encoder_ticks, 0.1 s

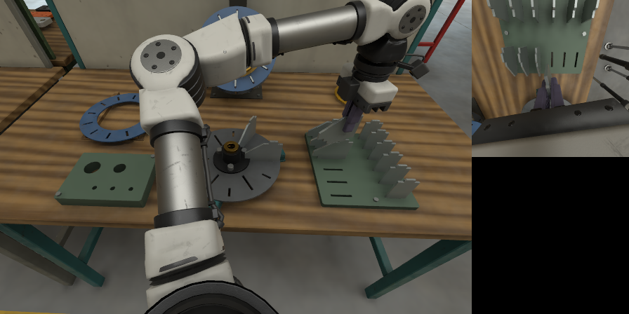R joints -4 112 80 95 67 97 -1, 578 -369 164, 0 0 -100, -100 6 0, 5. Torso joints 550. Base. Camera 247 -21 501, 66 -18 -73, -26 -97 0
2002,3323,2963,3130,2808,3149,2037,5,550,0,0,2048

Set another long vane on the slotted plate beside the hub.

1955,3333,2961,3143,2798,3145,1966,0,550,0,0,2048
